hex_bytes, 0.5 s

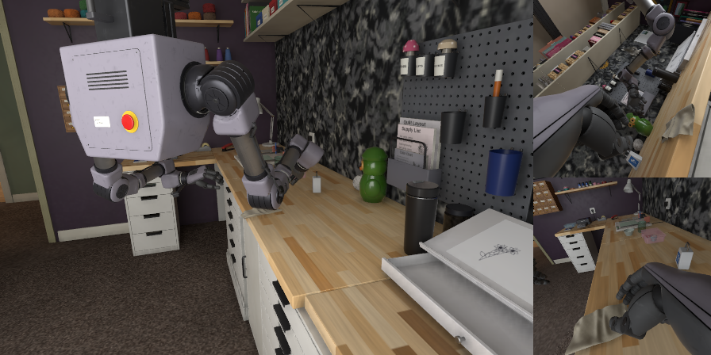R 30 371 1276, -67 74 2, 12 8 99, 30, tips 15 24 125, 22 69 125, 5 69 125, -11 40 66, -27 38 60. L -222 383 1343, 85 50 15, -51 75 42, 19, tips 15 -30 124, 22 -63 126, 5 -64 125, -11 -40 66, -27 -38 59. Base. Camera 495, -1 26 97, 100 4 0

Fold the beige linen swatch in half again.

800800800800800800B01800800800800800800800800800800800800800800800800800800800800800CDD800800800800800800800800800800800800800800800963FFF494
